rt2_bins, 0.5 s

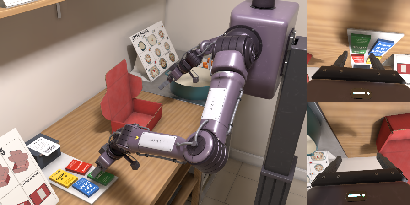R 515 -266 147, 67 5 -74, -8 100 0, 110. L 479 355 58, 55 -2 -84, 5 100 0, 69. Base. Camera -135 1123 885, 40 -78 -49, -88 -47 2

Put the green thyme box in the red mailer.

0 128 128 128 128 128 128 0 128 127 113 128 128 128 84 128 128 128
